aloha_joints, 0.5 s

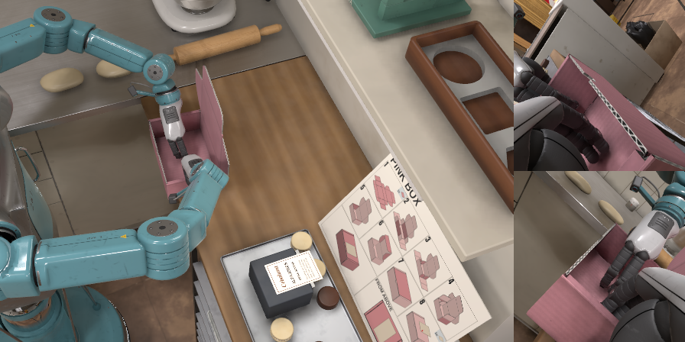R joints 94 16 -119 75 132 -30 -53, 495 11 944, 1 4 -100, 8 100 4, 19, tips 15 33 123, 21 67 125, 4 67 125. L joints 69 41 -80 82 103 -54 -71, 502 149 928, 17 -3 -98, 11 99 -1, 37, tips 15 -21 124, 21 -73 125, 4 -72 125. Torso joints 379. Base. Camera 242 -851 2353, 25 50 -83, 93 -37 6
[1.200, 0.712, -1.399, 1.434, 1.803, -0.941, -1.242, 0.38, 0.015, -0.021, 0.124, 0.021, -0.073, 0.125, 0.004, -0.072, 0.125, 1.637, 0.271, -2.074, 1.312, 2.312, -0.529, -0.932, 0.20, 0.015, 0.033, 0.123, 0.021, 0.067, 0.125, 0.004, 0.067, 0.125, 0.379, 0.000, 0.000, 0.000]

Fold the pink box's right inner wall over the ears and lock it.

[1.198, 0.705, -1.409, 1.427, 1.790, -0.938, -1.239, 0.40, 0.015, -0.021, 0.124, 0.022, -0.078, 0.126, 0.004, -0.073, 0.125, 1.614, 0.294, -2.047, 1.309, 2.320, -0.539, -0.964, 0.03, 0.018, 0.052, 0.116, 0.021, 0.050, 0.120, 0.005, 0.059, 0.123, 0.379, 0.000, 0.000, 0.000]
